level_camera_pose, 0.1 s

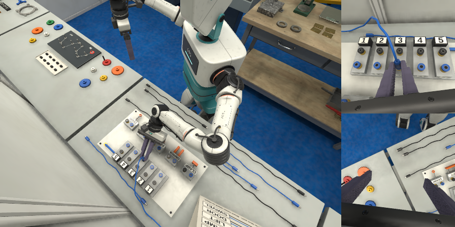R -206 591 713, 0 100 0, 29 0 -96, 128. L -127 845 232, -33 76 -57, -86 0 50, 14. Base. Camera 1767, 0 87 49, 100 0 0
R449648428500600500529500404128 L468711308467576443414500550014 B500500500

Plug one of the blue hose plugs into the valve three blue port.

R448648428 L468712309467576444414500551000
